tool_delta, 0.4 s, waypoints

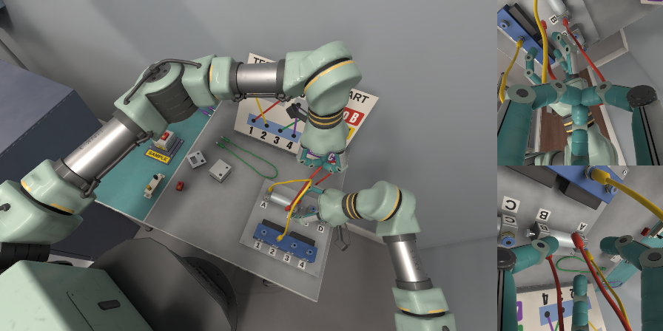R 210 617 191, -48 86 19, -79 -51 33, 52, tips 0 -35 147, 29 17 146, -30 17 146. L 214 448 248, 32 94 -13, 38 0 92, 0, tips 0 7 133, 7 -1 133, -8 -5 134. Base. Camera 765, 8 88 47, 100 -9 0

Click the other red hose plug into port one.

R494499546500500500487t500508500i493496499m507496499 L501500500500500499500t500491493i488504491m514508490 B500500500
